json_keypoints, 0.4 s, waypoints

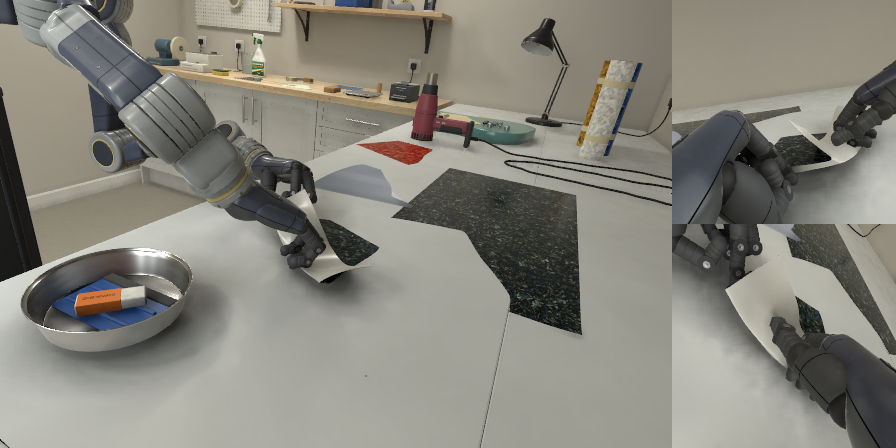R 623 31 -7, 1 2 -100, 54 84 2, 0, tips 65 95 80, 23 70 99, 5 73 106, -13 67 100, -30 60 86. L 574 163 12, 57 -48 -67, -81 -20 -54, 0, tips 21 -44 80, 18 -46 124, 6 -43 75, -10 -40 66, -22 -39 60. Camera 897 -363 282, -39 83 -41, 88 46 9
{"right": {"points": [621.5, 29.4, 113.4, 617.9, 23.1, -6.8, 628.7, 39.9, -6.4], "thumb": [64.6, 95.2, 79.9], "index": [22.6, 69.9, 99.0], "middle": [4.8, 72.5, 105.6], "ring": [-12.6, 66.8, 100.3], "little": [-30.4, 59.8, 86.0]}, "left": {"points": [505.9, 220.2, 92.3, 565.9, 160.6, 6.6, 582.2, 164.7, 17.5], "thumb": [21.2, -44.1, 80.4], "index": [17.8, -45.9, 123.9], "middle": [6.3, -43.3, 74.6], "ring": [-9.8, -40.2, 66.1], "little": [-21.7, -39.2, 59.6]}}

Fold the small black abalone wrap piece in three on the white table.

{"right": {"points": [621.3, 28.9, 106.8, 615.8, 20.7, -13.2, 626.6, 37.5, -13.2], "thumb": [64.2, 95.9, 79.7], "index": [22.3, 69.4, 99.8], "middle": [4.8, 69.5, 105.7], "ring": [-12.7, 67.0, 99.5], "little": [-30.5, 60.4, 85.8]}, "left": {"points": [530.3, 247.6, 93.0, 590.6, 189.0, 6.8, 606.9, 193.0, 17.8], "thumb": [21.9, -43.3, 80.7], "index": [16.8, -49.9, 124.9], "middle": [6.3, -43.3, 74.5], "ring": [-9.9, -40.2, 66.0], "little": [-21.7, -39.3, 59.7]}}
